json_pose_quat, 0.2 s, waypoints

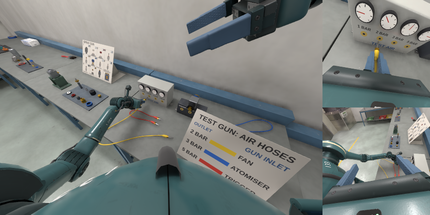R 345 -46 520, 11 88 -45, 99 -11 3, 110. L 641 159 59, 70 -42 -58, -46 -88 8, 13. Base. Head 3 47. Camera 109 4 573, 68 3 -73, 5 -100 0
{"right": {"position": [0.345, -0.046, 0.520], "rotation": [0.341, -0.630, -0.574, -0.397], "gripper": 0.110}, "left": {"position": [0.641, 0.159, 0.059], "rotation": [0.142, 0.867, -0.196, 0.435], "gripper": 0.013}, "base": [0.000, 0.000, 0.000], "head": [0.046, 0.820]}

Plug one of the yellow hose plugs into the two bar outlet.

{"right": {"position": [0.345, -0.047, 0.520], "rotation": [0.340, -0.630, -0.574, -0.398]}, "left": {"position": [0.646, 0.152, 0.060], "rotation": [0.139, 0.869, -0.190, 0.436], "gripper": 0.000}, "head": [0.047, 0.819]}
